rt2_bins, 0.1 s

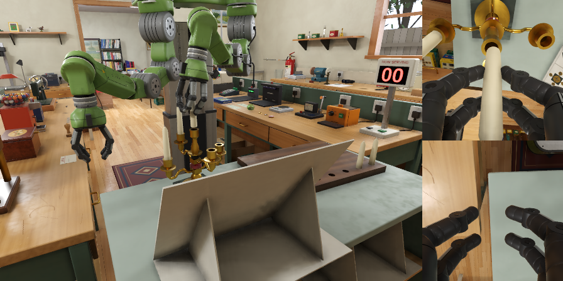R 372 -509 1030, 0 0 -100, 0 100 0, 29, tips 18 -23 147, 18 22 147, -18 22 147, -18 -22 147. L 446 -229 1149, 4 -24 -97, 99 15 1, 13, tips 19 14 146, 18 -15 146, -18 -6 143, -18 7 143. Base. Camera 1177 -513 1321, -85 42 -33, 45 89 -2

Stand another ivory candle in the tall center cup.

0 128 128 128 128 128 128 195 128 128 128 128 128 128 128 128 128 128 128 128 128 128 125 128 128 128 254 128 128 128 128 128 128 128 128 128 128 128 128 128 128 128
